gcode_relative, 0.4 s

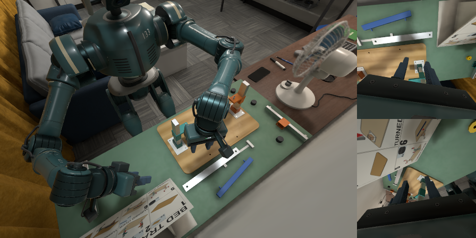R 514 -199 186, 0 50 -86, -77 -56 -32, 42. L 541 11 199, 0 -7 -100, -33 -94 7, 41. Base. Camera 692 -150 697, -48 27 -83, 54 84 -4

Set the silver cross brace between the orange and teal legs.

T2 G91 G1 X9.4 Y-2.1 Z-26.7 A-2.8 B-2.0 C-15.5 S40.8
